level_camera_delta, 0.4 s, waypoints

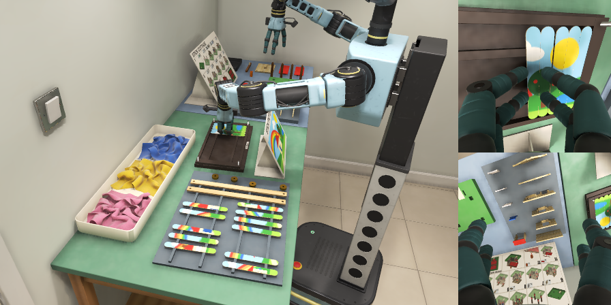R 218 477 1573, 0 100 0, -48 0 -88, 112, tips 19 -66 131, 19 66 131, -19 66 131, -19 -66 131. L 5 750 1297, 4 96 28, 15 -28 95, 15, tips 18 15 131, 19 -15 131, -19 -15 131, -19 15 131. Base. Camera 798, 1 56 83, 100 -2 0

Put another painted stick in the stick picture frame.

R500500500 L490477446498501501501t500500500i500500500m500499500r500500500 B500500500
